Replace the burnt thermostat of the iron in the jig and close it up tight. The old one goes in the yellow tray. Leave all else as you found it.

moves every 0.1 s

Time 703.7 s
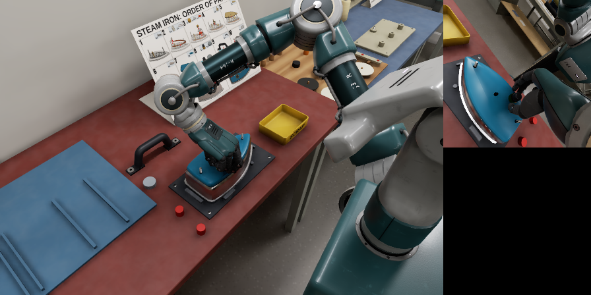C547 R500653382500600500595500467027t515526625i523568625m506568625r490541566l479539559e546575408

Rt500506500i500495500m500495500
Rt500501499i500495500m500495500
Rt500500499i500495500m500495500
Ri500495500m500495500
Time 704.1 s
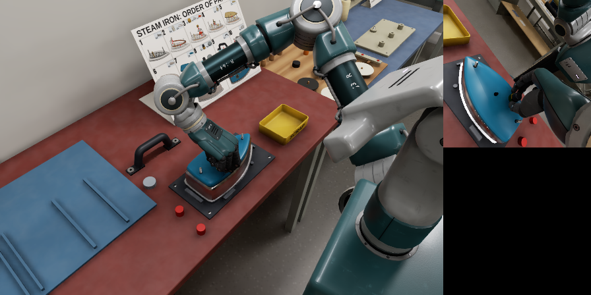C547 R500653382500600500595500468019t515528624i524562626m506561626r490541566l479539559e546575408

Rt500505499i500499499m500500499r500500499
Rt501510498i499498499m500499499r500500498l500500499
Rt501514497i499496498m500497498r500500497l500500497
Rm500495498r500500497l501500497
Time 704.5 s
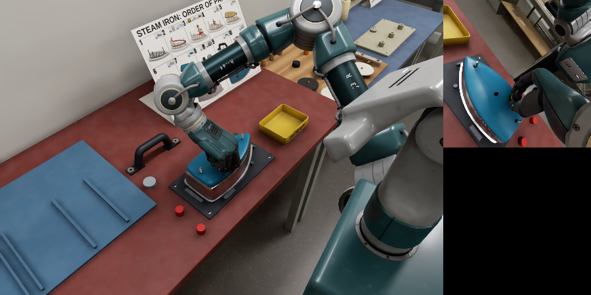C547 R500653382500600500595500468016t515530624i524561625m506561625r490541564l479540557e546575408

R501499499500496500500i499494498r500500497
R501499499500488500500r500500497l501501498
R501499498500483500500r500500497l500500498
R501499498500481500500m500495498r500500497l500500498
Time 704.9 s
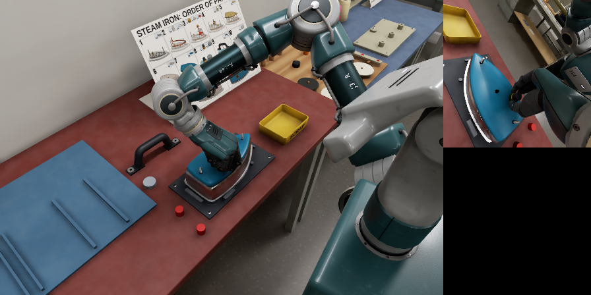C547 R500653382500600500599500485016t516530624i523561625m506561625r491540560l479540555e544575407

R501499499500481500500r500500497l500500498
R501500499500481500500
R501500499500481500500r499501498l500501498e495497496
R501499499501481500500
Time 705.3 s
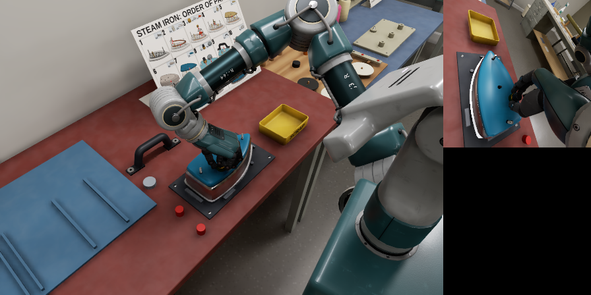C547 R500653382500600499599501514016t516530624i523560625m506561625r490541558l479541552e543574406

R500499499501481500500
R501500499500481500500t500512497i500496499r500501499l500501499
R501500499500482500500
R501499499500482500500
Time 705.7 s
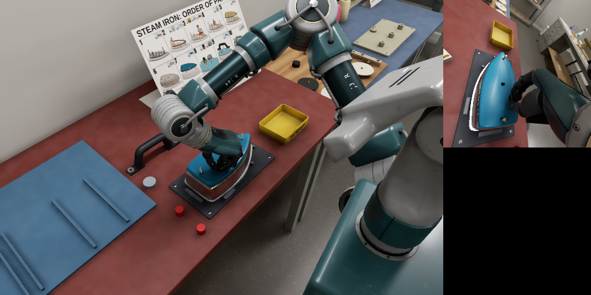C547 R500653382500600499591501541016t516530625i524560625m506560625r490542556l478542551e542574405

R501499499501481500500r500501499
R501500499501481500500
R501500499500481500500e502497498
R501499499500482500500
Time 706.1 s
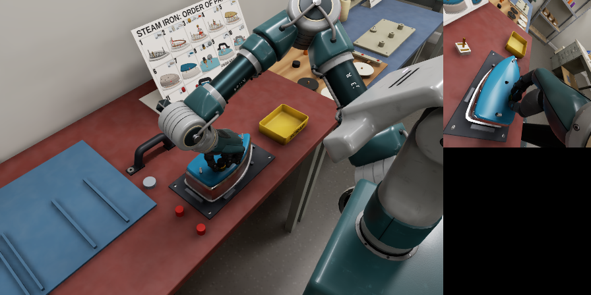C547 R500653382500600499576501566016t516530625i524560625m506560625r490543556l478542551e543573405

R501499499500482500500
R501500499500481500500
R501500500500481500500
R500500500501481500500
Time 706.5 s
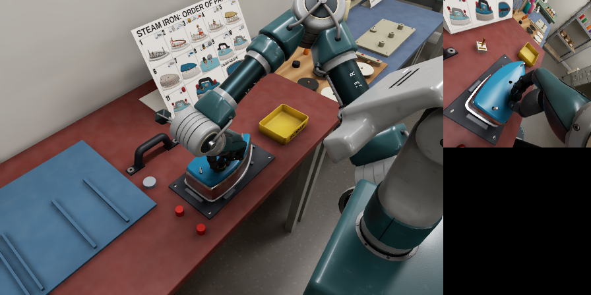C547 R500653382500600499554501584016t516530625i524560625m506560625r490543556l478542551e545572405

R500500500501481500500
R501500500500481500500
R501500500500486500500
hold
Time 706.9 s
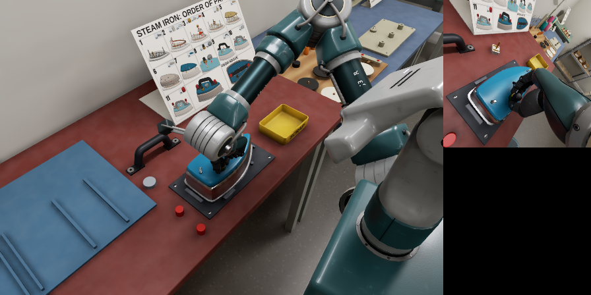C547 R500653382500600500533500594016t516529625i524560625m506560625r490543556l478542551e548572407

R501499499500499500500
hold
R501500500t498513496i499497499
Rt499506498i499498499m500498499
Rt501500500i501500500m500500501
Rt500499500i500501500m500501500
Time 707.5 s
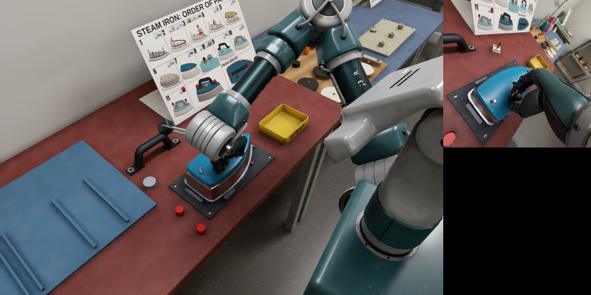C547 R500653382500600499533500595017t516528625i524560625m506560625r490543556l478542551e548572407

Rt500499500i500502500m500502500
Rt500499500i500503500m500503500
Rt500498500i500503500m500503500
Rt499496499i500506500m500506500r500500503l500498502
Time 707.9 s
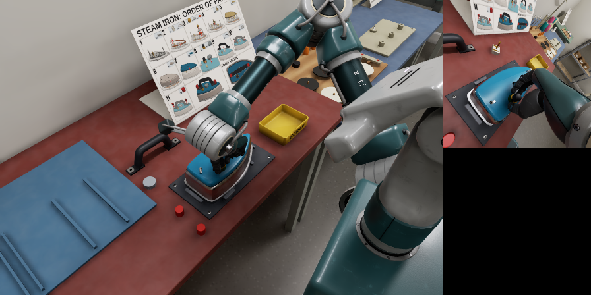C547 R500653383500600499533501594023t516526625i524563625m506563625r490543556l478542551e548572407

Ri500506500r500499504l501497503
Rt499500499m500504500r500498507l501498505
Rt499502500
Rr500500503
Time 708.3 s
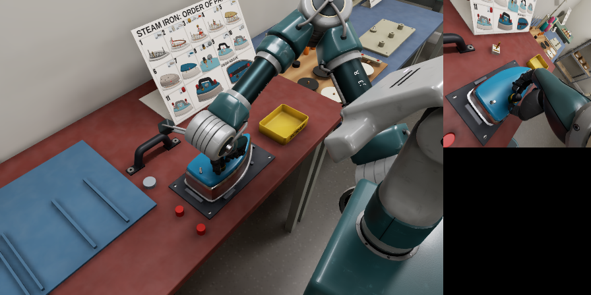C547 R500653383500600499533500594030t515524624i524569625m506568625r490541563l479539556e548572407

Rr500500502l500500502
R500499498500504500500i499500500r500500502e498497497
R500499498500511500500l500500502
R500499498501517500500r500500502l500500502
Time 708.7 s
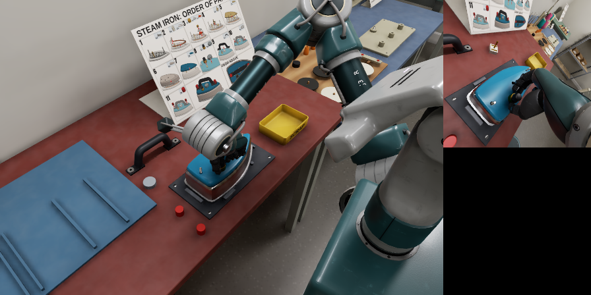C547 R500653382500600499540501592029t515525624i524569625m506569625r490541565l479539558e547571406

R500500498501519500500
R500500499500519500500
R501500499500519500500
R501500498500519500500
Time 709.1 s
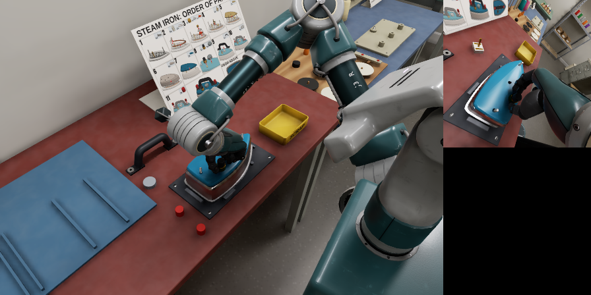C547 R500653382500600500564500577029t515525624i523569625m506569625r490541566l479539559e544572405

R501500498500519500500
R500500499500519500500e497500499
R500500499500518500500
R500499498500518500500
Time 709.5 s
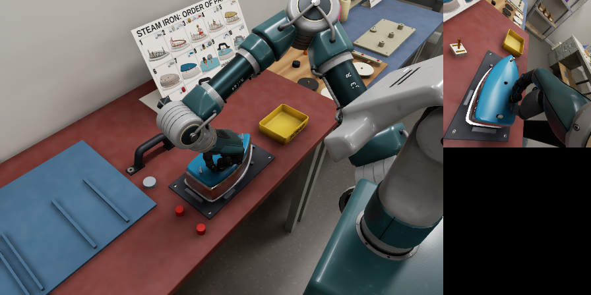C547 R500653382500600500583500555029t515525624i523569625m506569625r490541566l479539559e542573404

R501499499500519500500
R501500499500519500500
R501500499500519500500
R500500499500519500500
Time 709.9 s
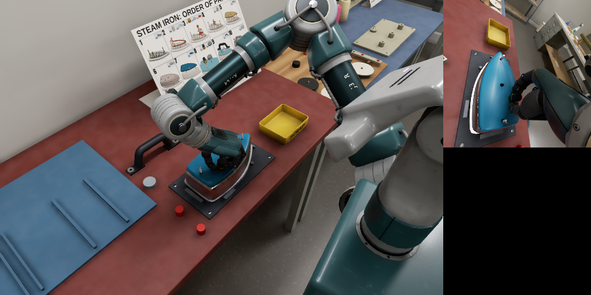C547 R500653382500600500596500529029t515525624i523569625m506569625r490541566l479539559e542574405

R500500498500518500500
R500500498500518500500e502500501
R500500498500519500500
R500499498500519500500
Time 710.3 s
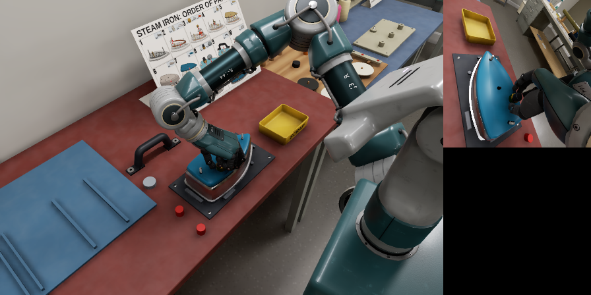C547 R500654382500600500600500501029t515525624i523569625m506569625r490541566l479539559e543574406

R501500499500519500500
R500500499500519500500
R500499498500518500500
R500499498500514500500
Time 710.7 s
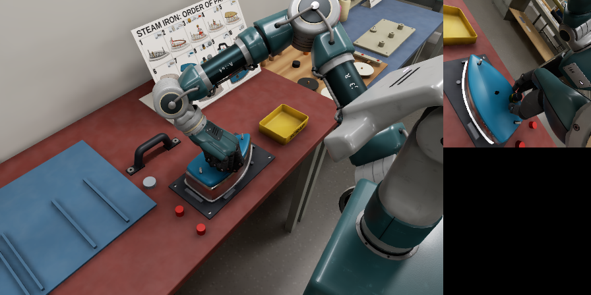C547 R500654382500600500596500473029t515525624i523569625m506569625r490541566l479539559e545576408

hold
R501500499500502500500
hold
hold
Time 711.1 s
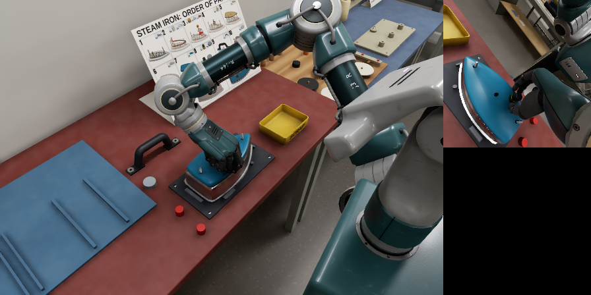C547 R500654382500600500594500467029t515525624i523569625m506569625r490541566l479539559e546576408

Rt500504500i500496500m500495500
hold
Rt500504500m500495500
Rt500499500i500496500m500495500
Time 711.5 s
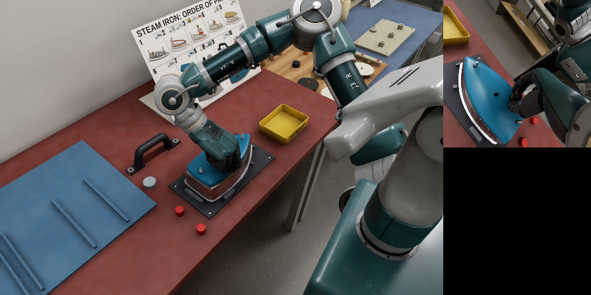C547 R500654382500600500594500467021t515528624i523565625m506563625r490541566l479539559e546576408

Rm500495500
Ri500496500m500495500
Ri500496500m500501500
Ri500496500
Ri500496500m500501499
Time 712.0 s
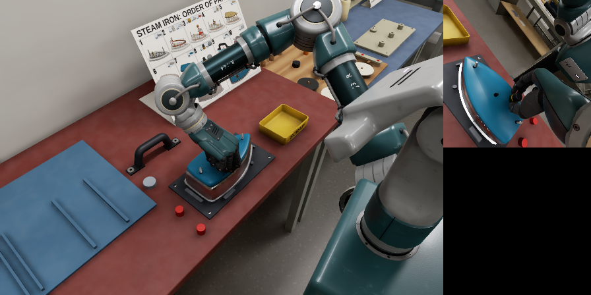C547 R500654382500600500594500467020t515526624i524560625m506561625r490541566l479539559e546576408

Rt500503500i500500499m500498500
Rt501507499i500498499m500495499r500500498l500500498
Rt500506499i500499499m500496499r500500497
R500500498501495500500i499497500m500496499r500500497l501500497
R500499499501488500500t500506499r500500497
